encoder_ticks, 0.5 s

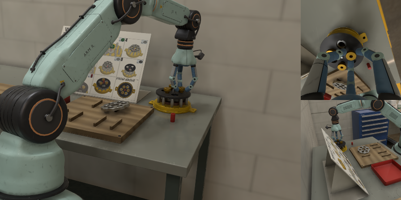R joints 41 37 58 8 77 132, 469 -391 89, 0 0 -100, -99 -12 0, 27, tips 0 -21 147, 19 11 147, -18 10 147. Torso joints 154. Base. Camera -703 -244 409, 95 -3 -31, -1 -100 6
2509,2469,2703,2136,2923,3546,27,0,-21,147,19,11,147,-18,10,147,154,0,0,2048

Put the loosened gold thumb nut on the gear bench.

2508,2468,2705,2134,2920,3577,7,0,-7,140,2,2,138,0,0,137,154,0,0,2048
